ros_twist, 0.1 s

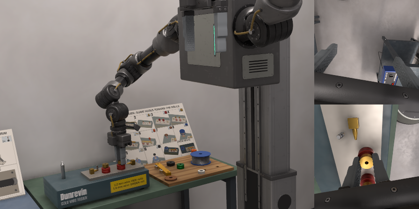R 310 -408 892, 0 0 -100, -28 96 0, 23. L 411 482 1386, 0 0 -100, 0 100 0, 110. Base. Camera 849 1226 1417, -40 -90 -17, -91 41 -5

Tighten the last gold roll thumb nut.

right_twist: {linear: {x: 0.001, y: 0.000, z: 0.010}, angular: {x: 0.00, y: 0.00, z: 0.00}}
right_gripper: {position: 0.035}
left_twist: {linear: {x: 0.000, y: 0.000, z: 0.000}, angular: {x: 0.00, y: 0.00, z: 0.00}}
left_gripper: {position: 0.110}
cmd_vel: {linear: {x: 0.000, y: 0.000}, angular: {z: 0.00}}
